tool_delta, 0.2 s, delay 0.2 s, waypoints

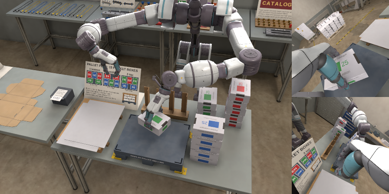R -258 953 1282, 0 100 0, 96 0 -29, 31, tips 22 32 153, 30 83 155, 6 84 155. L -3 1091 1017, 0 100 2, 59 -1 81, 108, tips 22 7 154, 29 -120 155, 5 -122 154. Base. Camera 2035, -3 67 74, 100 5 0

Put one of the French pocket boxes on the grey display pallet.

R501500499500500500499t500501499i500500500m500500500 L549399541502500464485t499468503i500522502m500515500 B500500500
